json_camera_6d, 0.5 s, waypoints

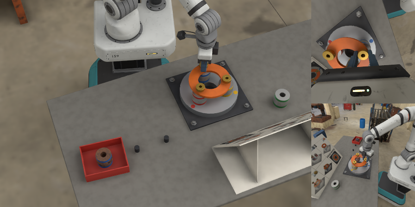R 176 -142 1851, 2 56 83, 10 -82 56, 30. Camera 1559, -2 -56 -83
{"arm": {"position": [0.176, -0.142, 1.851], "rotation": [-0.994, -0.073, 0.076, 0.103, -0.823, 0.558], "gripper": 0.030}}

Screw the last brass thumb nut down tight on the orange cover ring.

{"arm": {"position": [0.175, -0.142, 1.852], "rotation": [-0.346, -0.769, 0.538, 0.938, -0.301, 0.172], "gripper": 0.000}}
